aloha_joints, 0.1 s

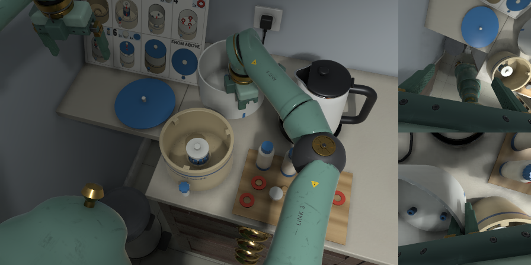R joints 96 20 -91 57 -125 109 -108, 609 -173 133, 0 0 -100, -94 -34 0, 4. L joints 123 23 -97 59 160 -134 87, 561 189 352, 0 0 -100, 0 -100 0, 110. Torso joints 361. Camera 60 -184 919, 49 12 -86, 14 -99 -6
[2.143, 0.394, -1.691, 1.026, 2.784, -2.344, 1.525, 1.00, 1.682, 0.351, -1.585, 0.993, -2.174, 1.906, -1.892, 0.04, 0.361]

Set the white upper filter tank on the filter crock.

[2.143, 0.395, -1.691, 1.028, 2.784, -2.343, 1.526, 1.00, 1.749, 0.354, -1.595, 0.998, -2.158, 1.959, -1.916, 0.00, 0.361]
